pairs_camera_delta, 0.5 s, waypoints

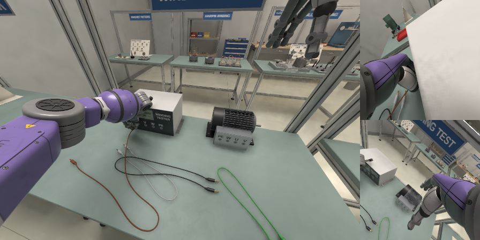R 217 -148 239, 0 78 63, 5 -63 78, 96, tips 15 -12 123, 21 106 124, 4 106 125, -13 107 122. L -263 41 685, 1 74 67, 98 14 -16, 6, tips 15 -37 124, 23 -58 126, 6 -57 125, -10 -43 56. Base. Camera 521, 0 -78 -63

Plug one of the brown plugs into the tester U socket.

R: position x=+0 y=+0 z=+0 | L: position x=+2 y=-7 z=+7 rotation rx=+0.1 ry=+0.0 rz=+0.1 grip=-6 thumb thumb_x=+2 thumb_y=-18 thumb_z=-7 index index_x=-2 index_y=+10 index_z=-3 middle middle_x=+0 middle_y=+8 middle_z=-4 ring ring_x=+0 ring_y=+1 ring_z=+0 | base forward=+0 left=+0 turn_left=+0.0
